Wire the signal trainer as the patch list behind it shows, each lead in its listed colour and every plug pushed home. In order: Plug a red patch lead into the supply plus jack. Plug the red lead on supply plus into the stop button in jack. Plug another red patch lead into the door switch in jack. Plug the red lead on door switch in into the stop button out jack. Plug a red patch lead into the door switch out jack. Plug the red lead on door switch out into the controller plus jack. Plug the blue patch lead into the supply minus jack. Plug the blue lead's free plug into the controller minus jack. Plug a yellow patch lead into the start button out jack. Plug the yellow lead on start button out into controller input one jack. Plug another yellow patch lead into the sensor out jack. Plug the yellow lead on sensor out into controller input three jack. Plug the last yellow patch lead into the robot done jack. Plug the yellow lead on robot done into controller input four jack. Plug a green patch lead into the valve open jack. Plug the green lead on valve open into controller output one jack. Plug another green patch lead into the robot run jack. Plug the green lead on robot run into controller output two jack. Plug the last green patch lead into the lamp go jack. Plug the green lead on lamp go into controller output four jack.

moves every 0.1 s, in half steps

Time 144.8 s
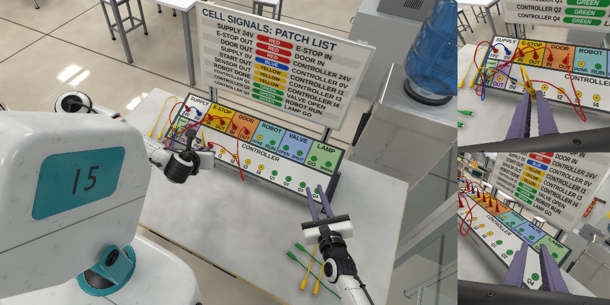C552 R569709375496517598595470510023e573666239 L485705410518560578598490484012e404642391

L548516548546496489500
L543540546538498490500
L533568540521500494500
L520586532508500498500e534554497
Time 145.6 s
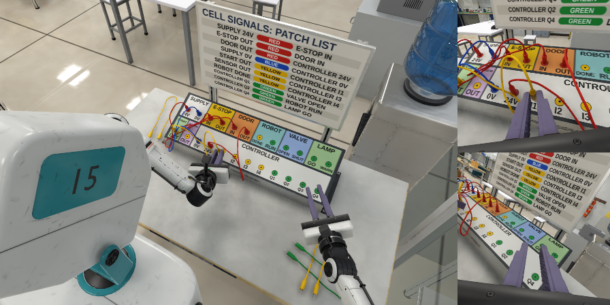C552 R569709375496517598595470510023e573667239 L495727423520539590598488484012e422660389

hold
hold
L498502505
L500506509
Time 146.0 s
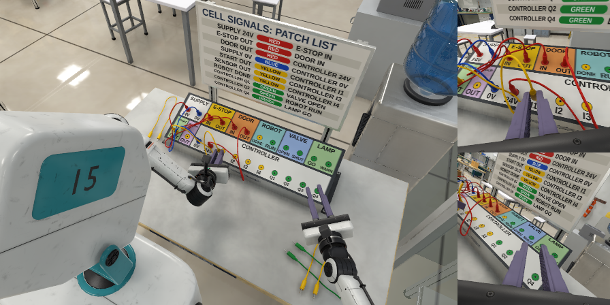C552 R569709375495517598595470510023e573667239 L494727424520539590598488484012e421660389

L501506511
L503500510
L505494511
L506492513
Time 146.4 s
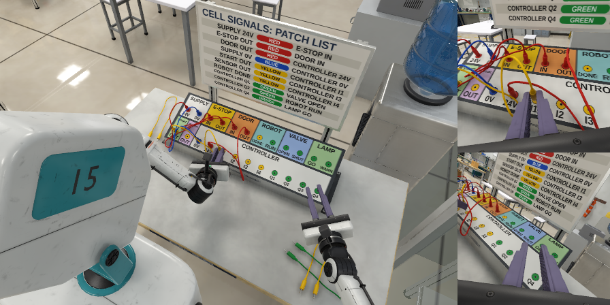C552 R569709375495517598595470510023e573667239 L495727426520539590598488484012e421660389

L504494509
hold
L500500500
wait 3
L502504499
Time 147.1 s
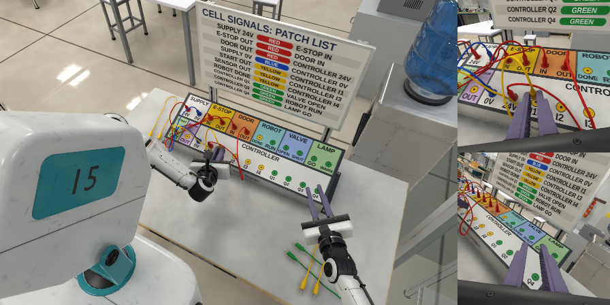C552 R569709375495517598595470510023e573667239 L496726427520539590598488484012e421660389

L504506498
L502508499
L501512502
L503516505
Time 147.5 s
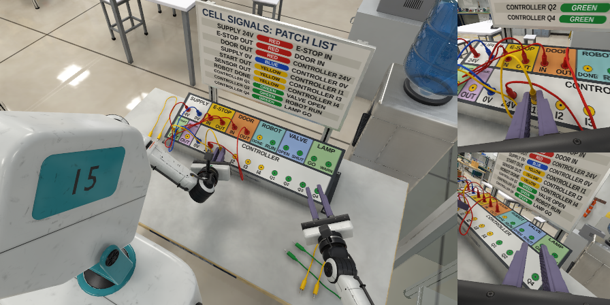C552 R569709375495517598595470510023e573667239 L496728427520539590598488484012e422661389

L504522507
L504534513
L505542515
L504536513
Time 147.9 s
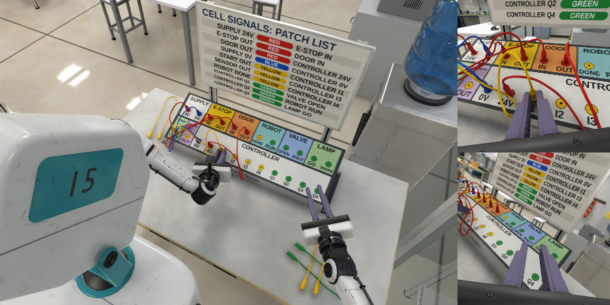C552 R569708375496517598595469510023e573666239 L497731428520536591598488484012e424665388

L504532512
L500518504
L497506499
L497502499
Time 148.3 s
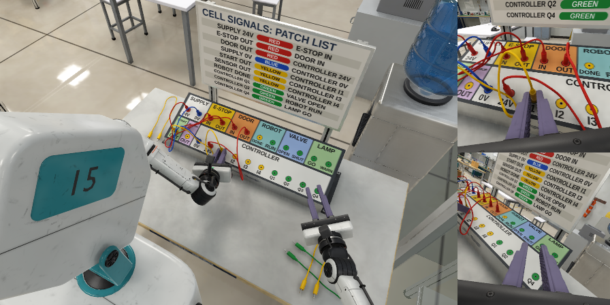C552 R569709375495517598595470510023e573667239 L497731428520537591598488484012e423664388

hold
hold
L499502498
L499502498498500501514
L499502498500500500512
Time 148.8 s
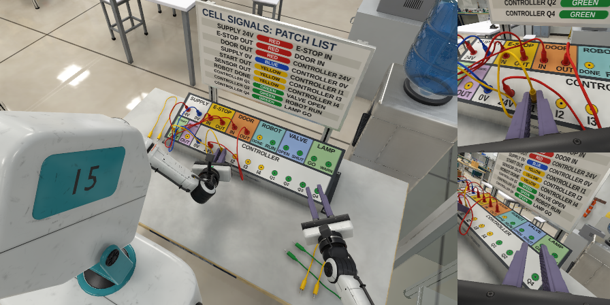C552 R569709375495517598595470510023e573667239 L497731428520538590598488483012e422664389

hold
hold
hold
hold
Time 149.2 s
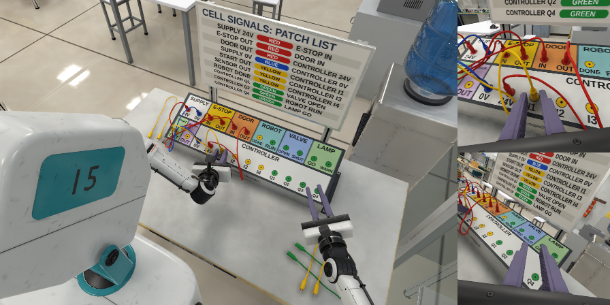C552 R569709375495517598595470510023e573667239 L497732428520538590598488483024e423664389

L498496496
L491486473e504484498
L485474447
L482466431498498501500
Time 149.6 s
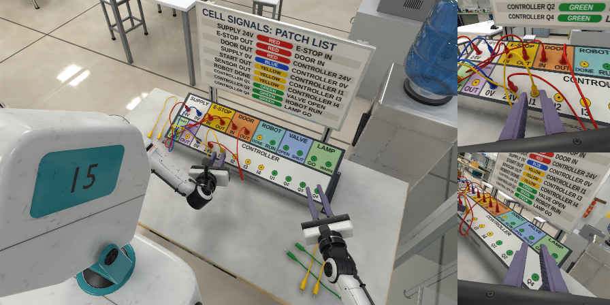C552 R569709375495517598595470510023e573666239 L494728420520539590598488483024e423661388

L478464433497496499500
L460468464492488493500
L442476500485478487500
L438488524478466482500
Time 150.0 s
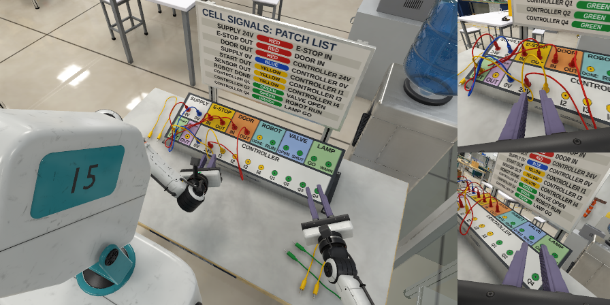C552 R569709375495517598595470510023e573666239 L485721415513545588598480496024e418658390

L444496532475460477500
L452500533476458474500
L457502530476458474500e464504509
L457502530476458474500
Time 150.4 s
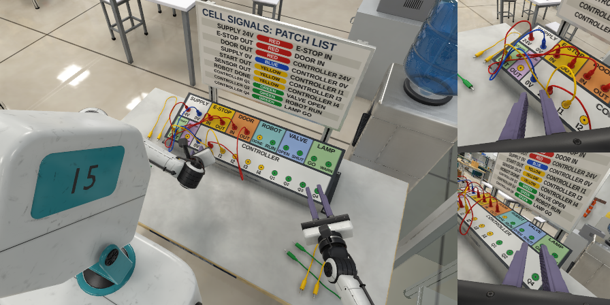C552 R569709375495517598595470510023e573666239 L474721422496561579588464532024e408659393

L456502533478460473500
L457504535481458471500
L460504533483456470500
L461504530485456474500
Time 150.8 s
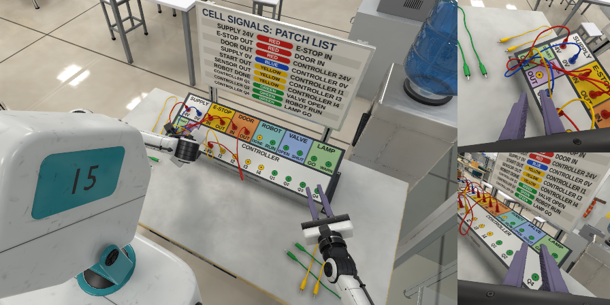C552 R569709375495517598595470510023e573666239 L465721430487574566562454563024e399661394

L462502528488454475500
L462502528490454476500
L461502530490452476500
L462502532490452476500
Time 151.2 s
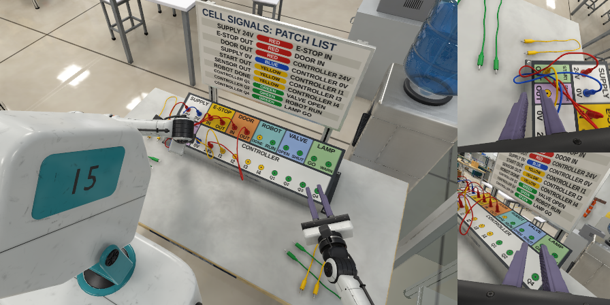C552 R569709375495517598595470510023e573666239 L456721437480582553526452584024e394664395

L462504532490454476500e479502502
L463506534492454475500
L461504535492452475500
L460506533492454475500
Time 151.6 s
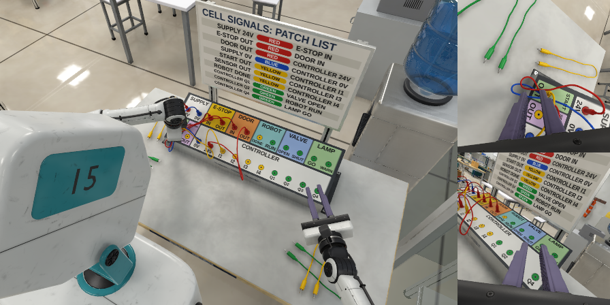C552 R569709375495517598595470510023e573666239 L447723445479589540485457589024e389665395

L460508533492454475500
L462510532492452475500
L463508534493452477500
L462508532493452477500
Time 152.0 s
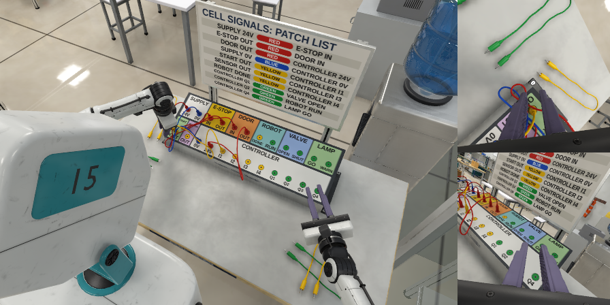C552 R569709375495517598595470510023e573666239 L438725452484595527446469578024e384668394

L460506533494452479500
L461508530494452479500
L465510528493452477500e480502496
L464514531495452476500e481502498
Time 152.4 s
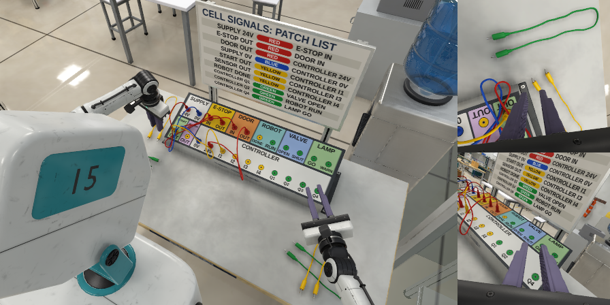C552 R569709375495517598595470510023e573666239 L429727459493598517417485554024e380669394

L462520536497452477500
L453536541498454479500
L447548542500460482500
L460552531502474490500
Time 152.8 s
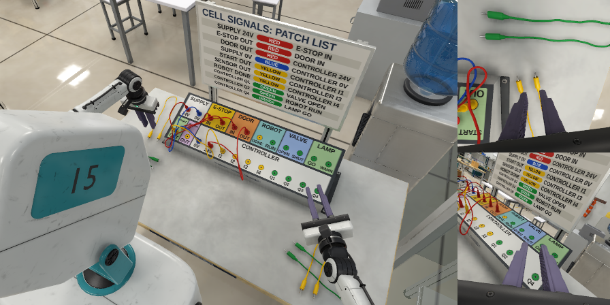C552 R569709375495517598595470510023e573666239 L418735467503599515403499524024e376673393

L477548516503490496500
L492528506502498499500
L497508504
hold
hold
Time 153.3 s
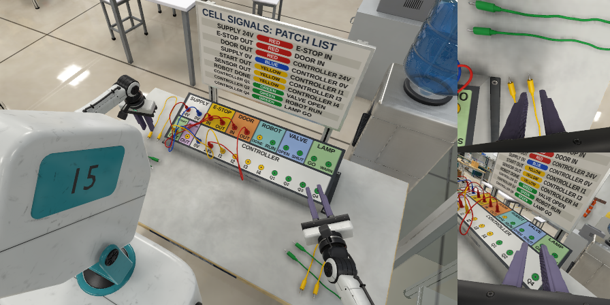C552 R569709375495517598595470510023e573666239 L417741468503599516402500522024e376675392

L504520498
L507538496498500501500
L507540496
L504530498
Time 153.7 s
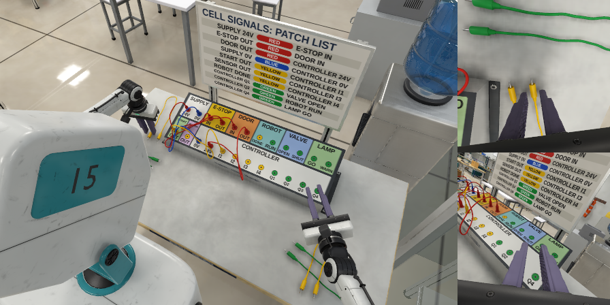C552 R569709375495518598595470510023e573666239 L418747468503599515402499522024e377678392

L502516499
hold
hold
L500500500500498500477
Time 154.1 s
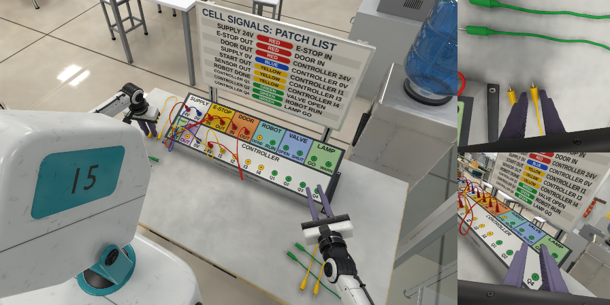C552 R569709375495517598595470510023e573666239 L418749468503599515402499521024e378679392

hold
hold
hold
hold
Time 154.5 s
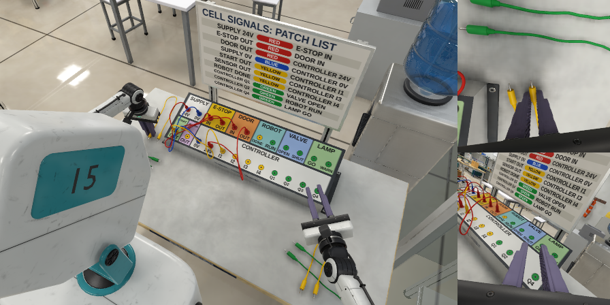C552 R569709375495517598595470510023e573666239 L418749468503599515402499521012e378679392

hold
L500496500
L498474496
L496442491
L497410484501500497500e470462502
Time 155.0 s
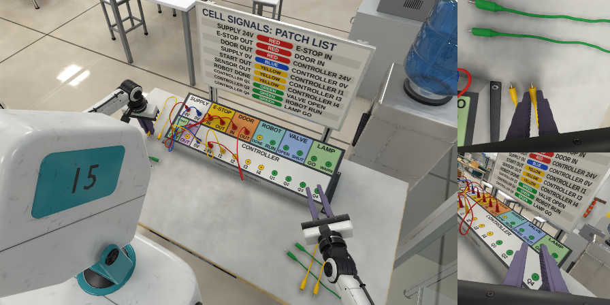C552 R569709375495517598595470510023e573666239 L418743467503599516402499521012e375677392

L495388480500498496500e462450496
L490380480501494493500
L486380480504492489500
L488380475505490484500
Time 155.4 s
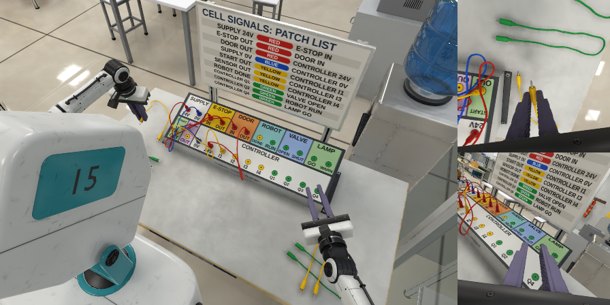C552 R569709375495517598595470510023e573667239 L416717462508598519402504517012e366667391

L489378470508488480500
L487378473510486475500
L484378477510484471500
L485382478513484467500e444476468
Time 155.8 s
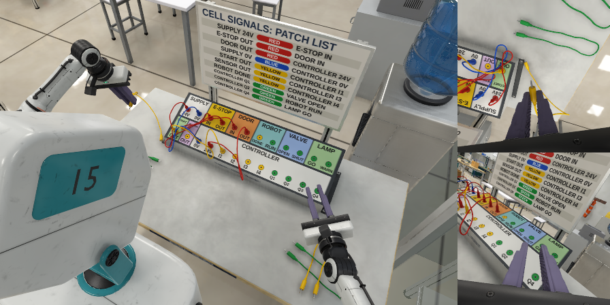C552 R569709375495517598595470510023e573667239 L412690456523593528403522508012e355662385

L488382479514488466500
L487380478515490468500
L488378479514492471500
L487376478514496473500
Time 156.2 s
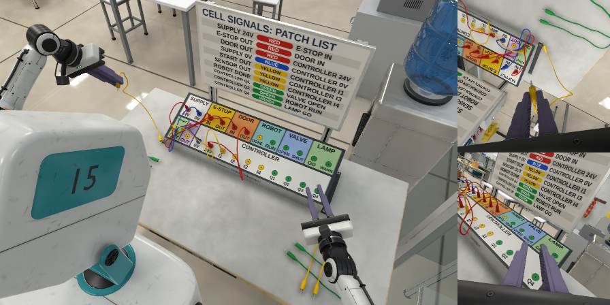C552 R569709375495517598595470510023e573666239 L409664451541581541410544503012e345658379

L483376475512500474500
L484376472511504477500
L486376471512506479500e503468496
L488376470511506481500e511460499
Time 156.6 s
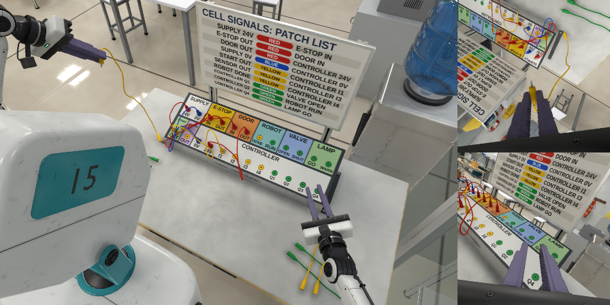C552 R569709375495517598595470510023e573666239 L406636445556568547420559510012e344652378

L491378469509506482500
L508396458507506483500
L529424446506506486500
L554458429505506487500
